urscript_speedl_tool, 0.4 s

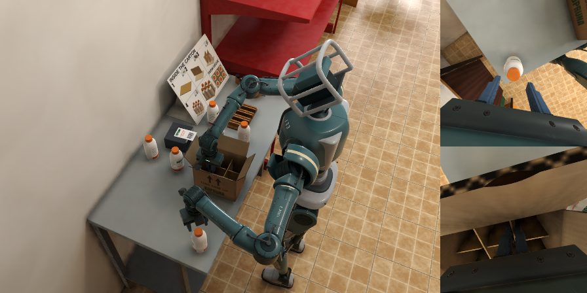R -55 1443 1036, 3 100 8, -92 0 39, 8. L -103 1376 723, 1 100 0, 92 -1 38, 55. Base. Camera 2432, -1 78 63, 100 1 0

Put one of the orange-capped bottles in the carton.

speedl(in_tool([0.000, 0.001, -0.002, 0.00, 0.00, 0.00]), a=5) # right
rq_move(225) # right
speedl(in_tool([0.000, 0.000, 0.000, 0.00, 0.00, 0.00]), a=5) # left
rq_move(129) # left
set_base([0.000, 0.000, 0.000])
